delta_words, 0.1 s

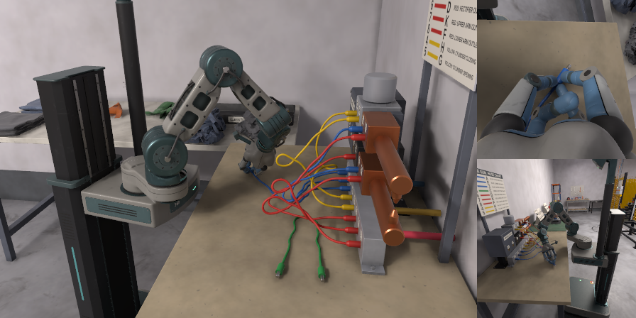R 31 578 1314, -27 76 59, 91 0 42, 3, tips 0 -11 158, 24 0 157, 0 11 157, 23 0 98. Base. Camera 601, -1 38 93, 100 2 0

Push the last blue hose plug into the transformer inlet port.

R left 1 up 5 close 3t500513492i496500499m500484490r500500501 B500500500
